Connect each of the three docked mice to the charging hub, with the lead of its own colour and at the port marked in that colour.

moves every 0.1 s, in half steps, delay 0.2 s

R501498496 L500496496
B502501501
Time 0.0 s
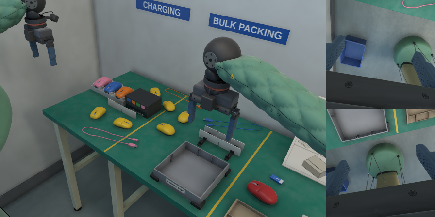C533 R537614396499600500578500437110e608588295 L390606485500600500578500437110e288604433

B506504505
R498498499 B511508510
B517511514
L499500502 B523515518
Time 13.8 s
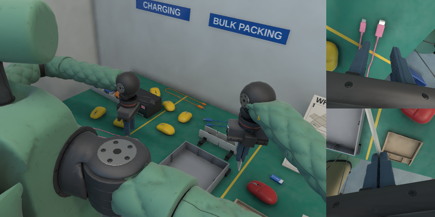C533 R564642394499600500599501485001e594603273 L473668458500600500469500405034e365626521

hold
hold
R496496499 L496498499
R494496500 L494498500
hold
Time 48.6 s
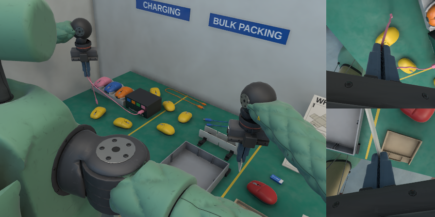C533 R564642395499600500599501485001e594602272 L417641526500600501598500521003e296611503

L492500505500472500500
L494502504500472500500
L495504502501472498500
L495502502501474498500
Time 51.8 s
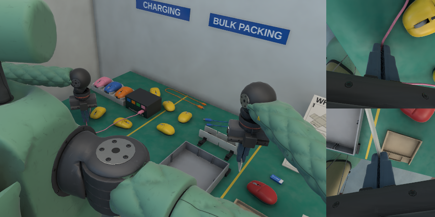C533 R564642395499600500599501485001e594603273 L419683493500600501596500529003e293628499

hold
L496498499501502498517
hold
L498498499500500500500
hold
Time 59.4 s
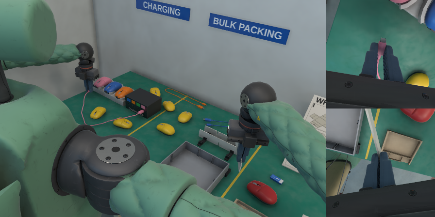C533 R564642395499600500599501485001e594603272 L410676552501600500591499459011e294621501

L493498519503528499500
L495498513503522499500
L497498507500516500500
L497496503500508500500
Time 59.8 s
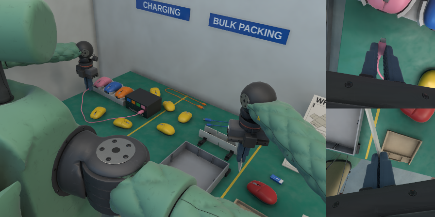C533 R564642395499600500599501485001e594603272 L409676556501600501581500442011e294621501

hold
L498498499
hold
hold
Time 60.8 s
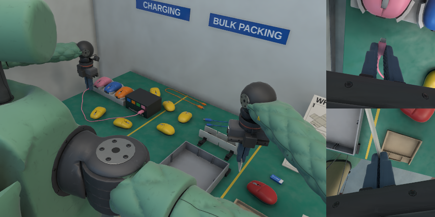C533 R564642395499600500599501485001e594603272 L409677558501600500578500438011e295621502

L502506518
L501506515500502500500
L500502511
L499500504
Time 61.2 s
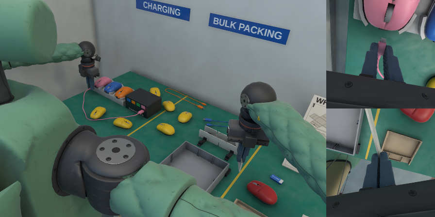C533 R564642395499600500599501485001e594603272 L410678562501600500578499438011e298622503

L497498501
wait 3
L498496499
hold
L497496501
hold
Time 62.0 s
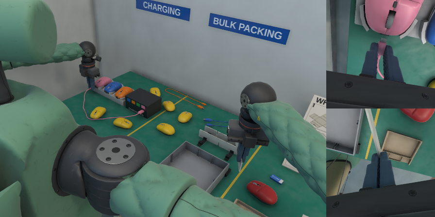C533 R564642395499600500599501485001e594603272 L410678562501600500578500437011e298622503

L500498500
L500498500
hold
L499498502
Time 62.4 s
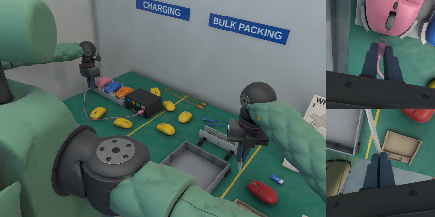C533 R564642395499600500599501485001e594603272 L410678563501600500578500437011e298622503

hold
hold
L500498500
hold
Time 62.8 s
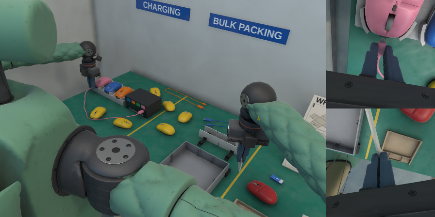C533 R564642395499600500599501485001e594603272 L411678563501600500578500437011e299622504

L499496502
hold
hold
L500498500
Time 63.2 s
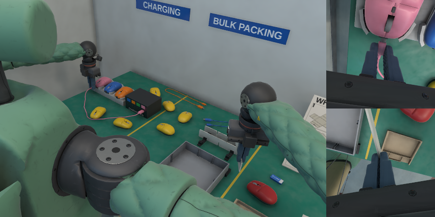C533 R564642395499600500599501485001e594603272 L411678563501600500578500437011e299622504

hold
L502498501
L501498503500500500500
L498498499
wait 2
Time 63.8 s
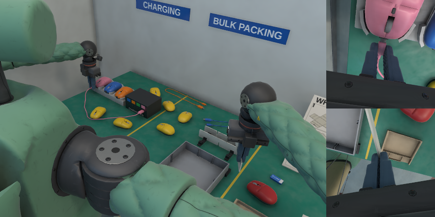C533 R564642395499600500599501485001e594602273 L411678564500600500578500437011e300622504

hold
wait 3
L499498497
L497500497
hold
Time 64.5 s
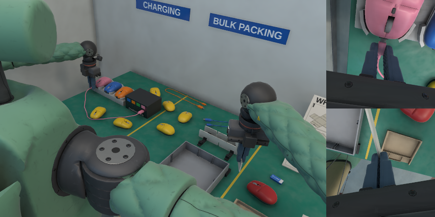C533 R564642395499600500599501485001e594603272 L411678563500600500578500437011e300622504

L496500499
L498500499
L498502499
hold
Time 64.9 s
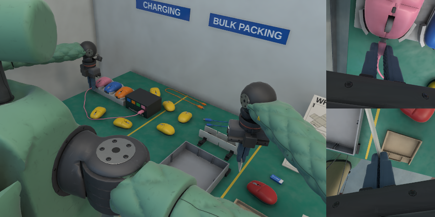C533 R564642395499600500599501485001e594603272 L411679563500600500578500437011e299622504

hold
L500498500
hold
L499498502
L499498502
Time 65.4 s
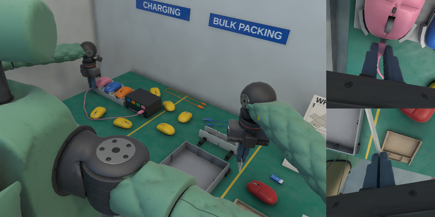C533 R564642395499600500599501485001e594603272 L411679563500600500578500437011e300623504

L499498502
L499498502
hold
L501498503
hold
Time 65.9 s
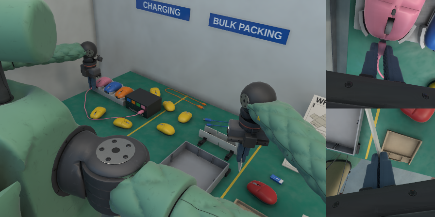C533 R564642395499600500599501485001e594602273 L411679564500600500578500437011e300623504

L500498504
hold
L500498504
hold
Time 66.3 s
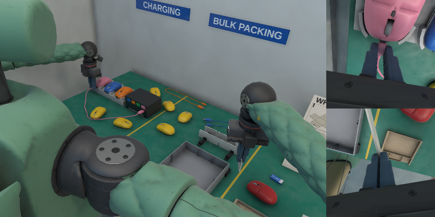C533 R564642395499600500599501485001e594602273 L411679564500600499578500437011e300623504

L498498499500500500500
hold
hold
hold
hold
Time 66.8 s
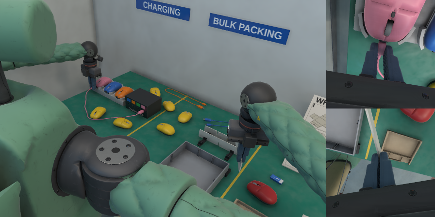C533 R564642395499600500599501485001e594602273 L411679564500600499578500437011e301623504

hold
L498498499501500498500
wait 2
L499498502
hold
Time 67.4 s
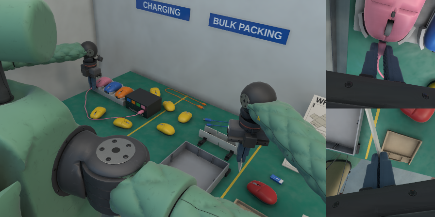C533 R564642395499600500599501485001e594603272 L411679564500600499578499437011e300623504

hold
L501498503
hold
L500498504
L502498505
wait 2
L500498504
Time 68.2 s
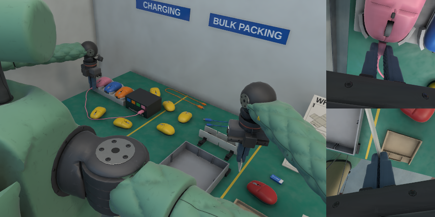C533 R564642395499600500599501485001e594602273 L412679564500600499578499437011e301623505

hold
L501498503
L501498503
L503498503
L502498505
hold
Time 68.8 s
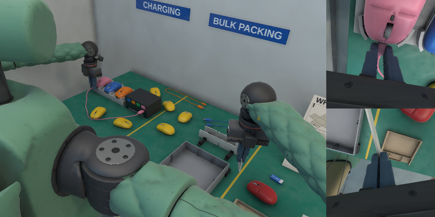C533 R564642395499600500599501485001e594602273 L412679565500600499578499437011e301623505

hold
L504498506
hold
hold
hold
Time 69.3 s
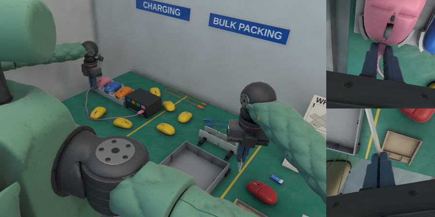C533 R564642395499600500599501485001e594602273 L412679565500600498578499437011e302623505

L506498507
hold
L498498499501500498500
L498498499503500499500
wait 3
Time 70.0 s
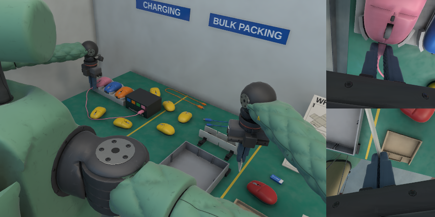C533 R564642395499600500599501485001e594602273 L412679565500600498578499437011e301623505

hold
L500498500503500497500
hold
L498498499
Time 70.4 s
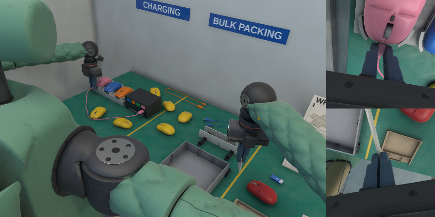C533 R564642395499600500599501485001e594603272 L412679565500600499578500437011e301623505

hold
L497498497500500500500
hold
hold
hold
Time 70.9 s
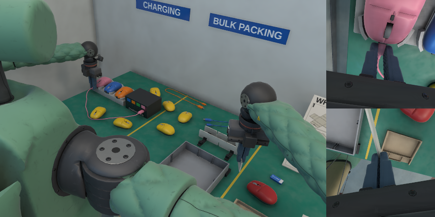C533 R564642395499600500599501485001e594603272 L412679565500600500578500437011e301623504

hold
hold
hold
L497498497498500499514
L497498497498500499507
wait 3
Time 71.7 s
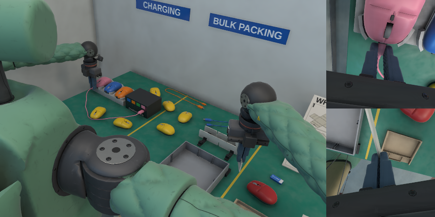C533 R564642395499600500599501485001e594603272 L412679564501600500578499438018e300623504

hold
L496478499
L496456494503500499505
L499434491503504499500
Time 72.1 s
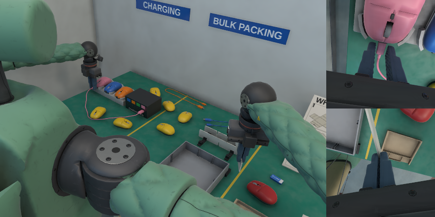C533 R564642395499600500599501485001e594603272 L412678564501600499578499437018e300623504

L509424488503510499500
L533422487501518498500
L556426482500522500504e547474528
L573440476500524500500
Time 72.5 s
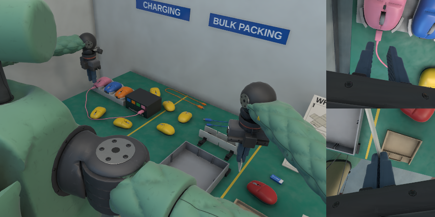C533 R564642394499600500599501485001e594603272 L415664562502600501574500432023e301618505

L583450473500526500500
L591468474500528500500
L593486475500532500500e584496533
L595496476500534500500
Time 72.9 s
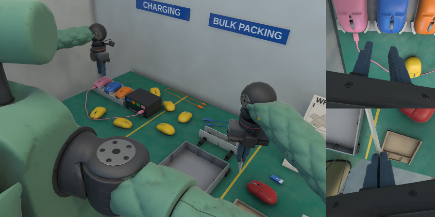C533 R564642395499600500599501485001e594603273 L429654558502600501562500421027e310615510

L598496479502536501504
L598500479502534501500
L599498481501534498500e593500524
L596498483501532498500
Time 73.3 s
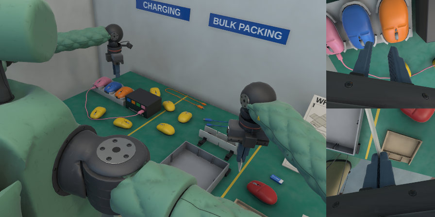C533 R564642395499600500599501485001e594602272 L452654553501600501538501408027e331615518

L595496485501530498504
L596498483500530500504
L597500485502532501504
L600502484502532501497e604496507
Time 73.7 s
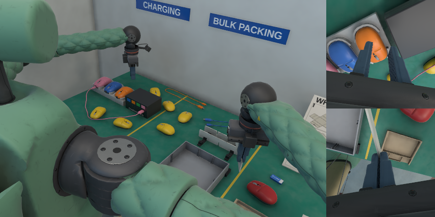C533 R564642395499600500599501485001e594603273 L470654550502600500519500402031e345614520

L600500484501532498500
L601498482501532498500
L596500483501532498500
L599500481502532501500e608496491
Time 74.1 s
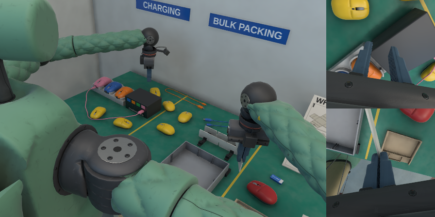C533 R564642395499600500599501485001e594602273 L494655547501600500493500400028e369613522

L595500485502532501500
L597502481503532499500
L595504480503532497500
L592512481503530497500e603500477
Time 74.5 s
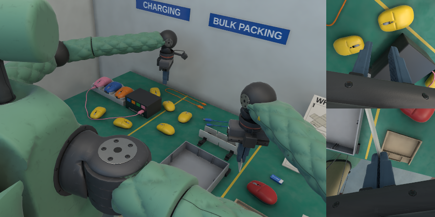C533 R564642395499600500599501485001e594602273 L515655543501600500470501405028e390612520

L594522482505528498500
L592532483506526496500
L590542482506526496500
L581544483506524496500
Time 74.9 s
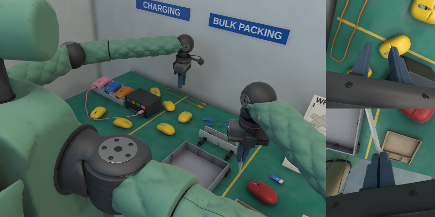C533 R564642395499600500599501485001e594602273 L534660540503600502451504413028e408613515

L573542482505524498500e584516463
L555534489505518498500
L540520491505512498500
L518510496503506497500
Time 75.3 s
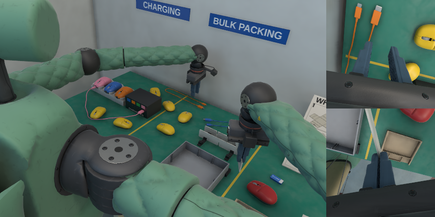C533 R564642395499600500599501485001e594602273 L550669537505600505438507422028e423616509

hold
hold
L497496497500500500500
L499498497
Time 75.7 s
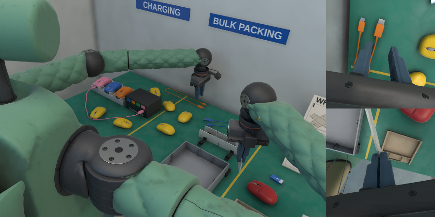C533 R564642395499600500599501485001e594602273 L553671537506600506436508424028e425617508

L501504498
L502510501499502502503
L506520502497502503503
L507528503497502503503
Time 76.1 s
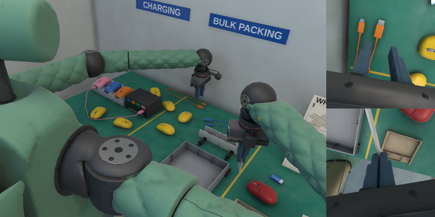C533 R564642394499600500599501485001e594602273 L553672537505600506435508424028e426617507

L506534502497502503497
L501534503
L501536503499502502500
L500534500500502500500
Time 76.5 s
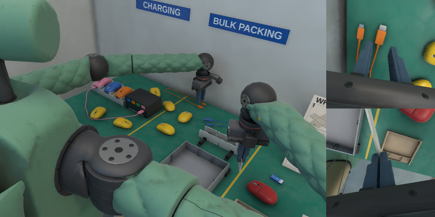C533 R564642395499600500599501485001e594602273 L555680538503600503434504425026e430621505

L498528499
L496518500
hold
L498500499
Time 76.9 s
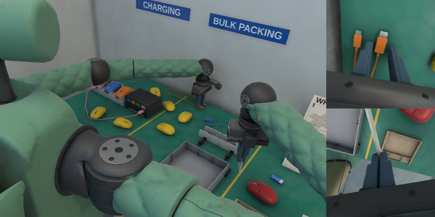C533 R564642395499600500599501485001e594602273 L555686538503600503433504425026e431625504

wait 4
L496494499
hold
hold
hold
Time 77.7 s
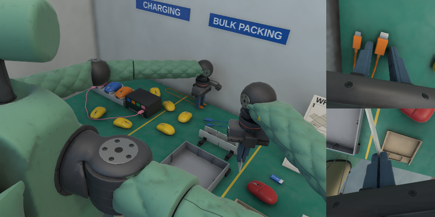C533 R564642395499600500599501485001e594602273 L555686538503600503433504425026e431625504

hold
hold
L497498497
hold
L498500499
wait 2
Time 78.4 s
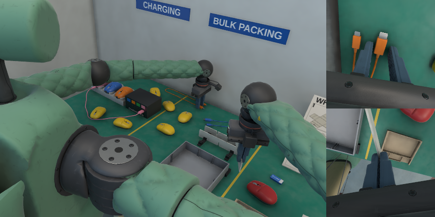C533 R564642395499600500599501485001e594602273 L555687538503600503433504425026e431625504

L497498497
Le518498492
L496498499
L497498501
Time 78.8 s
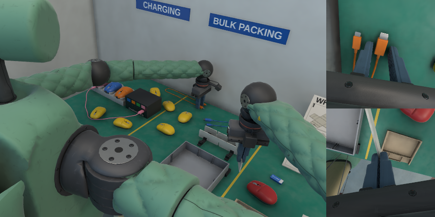C533 R564642395499600500599501485001e594602273 L555687538503600503433504425026e431625504

hold
hold
L497498497
hold
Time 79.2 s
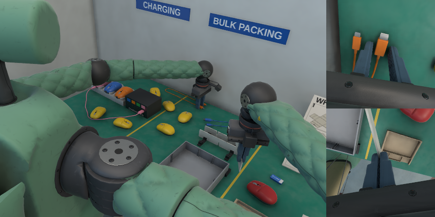C533 R564642395499600500599501485001e594603273 L555687538503600503433504425026e431624504

L496500499
L496496499
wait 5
L498496499500500500474
hold
hold
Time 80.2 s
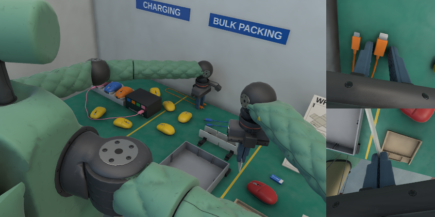C533 R564642395499600500599501485001e594603273 L555687538503600503433504425026e431625504

hold
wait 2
L495482496500498500500
L493466495
L489448494497496501500
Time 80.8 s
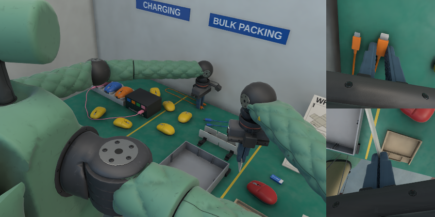C533 R564642395499600500599501485001e594603273 L555687538503600503434504425015e431625504

L486438493495494502500
L481430493495492502500
L474426495497490503500e499468504
L464432499497486501500
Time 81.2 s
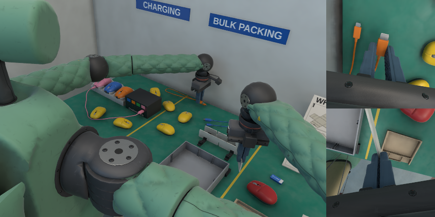C533 R564642395499600500599501485001e594603273 L553675537501600501437501423015e428619506

L455436507498484499500
L445446511498484499500
L441450516500486500500
L438458517499488502500e460482517
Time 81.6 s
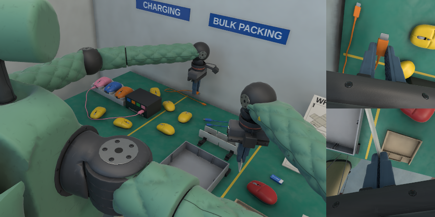C533 R564642395499600500599501485001e594602273 L544662538501600500445500416015e420614511

L435458520499488502500
L432460522500488500500
L432466522500488500500
L432470522498488499500
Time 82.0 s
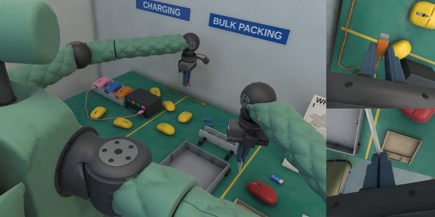C533 R564642395499600500599501485001e594603273 L531655542501600500453500412015e407610516

L430474521498488499500
L427480518500486500500e450494513
L426484515499486502500
L425486512500486500500
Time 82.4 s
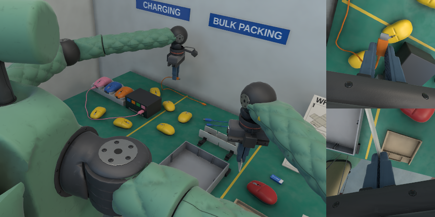C533 R564642395499600500599501485001e594603273 L517650547501600500461500408015e394609519

L422492509500486500500
L422494509500486500500
L420494508499486502500e440504505
L421496505499488502500
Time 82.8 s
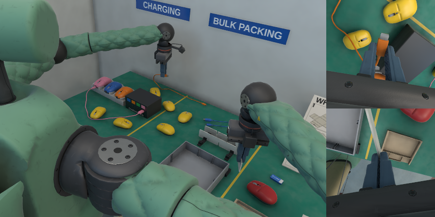C533 R564642395499600500599501485001e594603273 L502648549501600500471501404015e379610522

L421494500500488500500
L422496497498488499500
L420494498498486499500e434504499
L423496495500486500500
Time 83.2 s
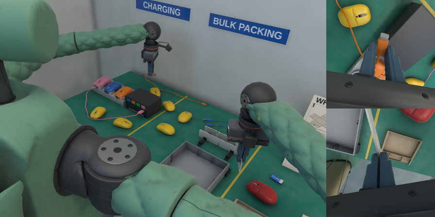C533 R564642395499600500599501485001e594602273 L486648550501600500479500402015e363611522

L424496493500486500500
L424496486499486502500
L423498484497486501500
L423502478500488500500
